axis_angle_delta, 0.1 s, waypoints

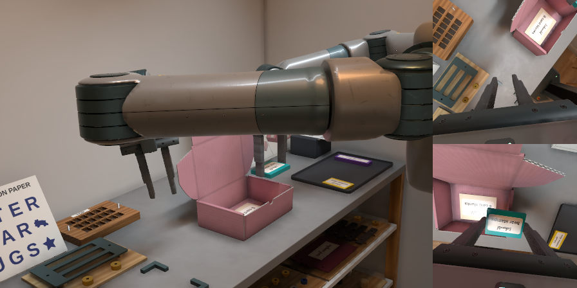R 639 -166 126, 0 0 -100, 5 -100 0, 98. L 649 234 182, 1 -21 -98, -66 -74 15, 40. Base. Camera -241 964 646, 66 -69 -30, -73 -69 -4

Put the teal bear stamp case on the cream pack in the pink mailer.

right position: 0.0 8.5 -1.6; rotation: 0.08 -0.21 -0.97 1.3; gripper: 9.2
left position: 0.0 0.0 0.0; rotation: 0.63 -0.28 0.72 0.3
base: 0.0 0.0 0.0
